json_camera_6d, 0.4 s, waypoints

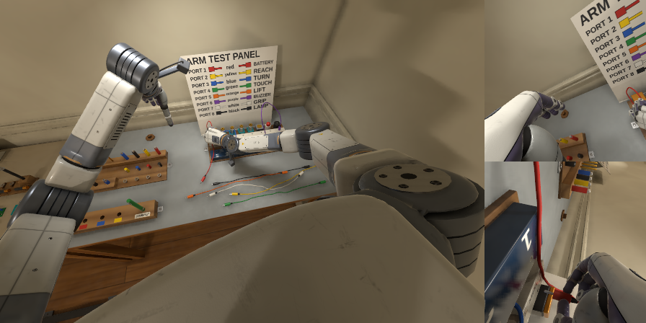R -151 -147 888, -13 -48 87, -99 1 -14, 2, tips 18 34 107, 18 57 108, 7 45 66, -10 42 59, -21 41 53. L -255 -167 565, 0 54 84, 46 75 -48, 96, tips 15 12 123, 21 -106 124, 4 -106 125, -13 -107 122, -28 -104 102. Base. Camera 741, 0 -54 -84
{"right": {"position": [-0.151, -0.147, 0.888], "rotation": [-0.063, 0.875, 0.479, -0.990, 0.008, -0.144], "gripper": 0.002, "thumb": [0.018, 0.034, 0.107], "index": [0.018, 0.057, 0.108], "middle": [0.007, 0.045, 0.066], "ring": [-0.010, 0.042, 0.059], "little": [-0.021, 0.041, 0.053]}, "left": {"position": [-0.255, -0.167, 0.565], "rotation": [0.885, -0.391, 0.251, 0.465, 0.745, -0.478], "gripper": 0.096, "thumb": [0.015, 0.012, 0.123], "index": [0.021, -0.106, 0.124], "middle": [0.004, -0.106, 0.125], "ring": [-0.013, -0.107, 0.122], "little": [-0.028, -0.104, 0.102]}, "base": [0.000, 0.000, 0.000]}

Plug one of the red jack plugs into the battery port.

{"right": {"position": [-0.151, -0.141, 0.897], "rotation": [-0.063, 0.875, 0.480, -0.990, 0.008, -0.143], "gripper": 0.000, "thumb": [0.019, 0.037, 0.105], "index": [0.019, 0.055, 0.107], "middle": [0.007, 0.044, 0.067], "ring": [-0.010, 0.042, 0.059], "little": [-0.021, 0.040, 0.054]}, "left": {"position": [-0.255, -0.167, 0.565], "rotation": [0.885, -0.391, 0.251, 0.465, 0.745, -0.478], "gripper": 0.096, "thumb": [0.015, 0.012, 0.123], "index": [0.021, -0.106, 0.124], "middle": [0.004, -0.106, 0.125], "ring": [-0.013, -0.107, 0.122], "little": [-0.028, -0.104, 0.102]}, "base": [0.000, 0.000, 0.000]}
